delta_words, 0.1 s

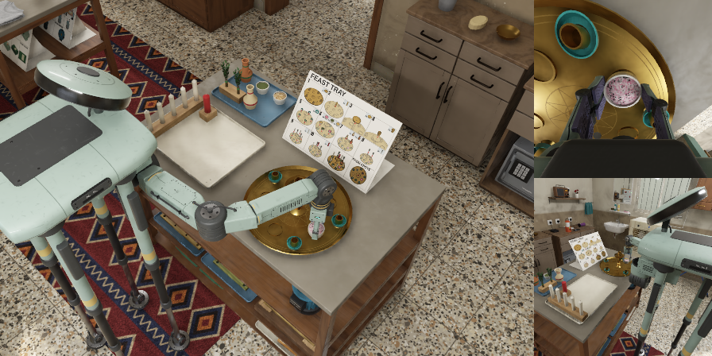R 180 1537 1027, 0 100 0, -20 0 -98, 56. Base. Camera 2377, 0 78 63, 100 -1 0

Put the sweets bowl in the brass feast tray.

R up 1 tipaway 0 open 14 B500500500
